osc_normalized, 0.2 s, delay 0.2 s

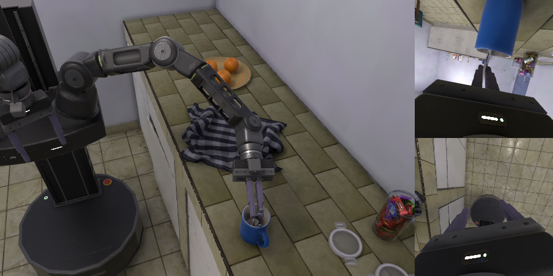R 389 78 255, 7 5 -100, 35 -94 -2, 83. L 688 556 141, 91 -31 -28, 32 95 0, 9. Camera 1091 252 879, -67 26 -70, 35 94 2

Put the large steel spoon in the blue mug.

[0.000, 0.060, -0.029, 0.012, -0.044, 0.199, 0.19, 0.002, -0.003, -0.009, 0.000, 0.000, 0.000, 0.55]
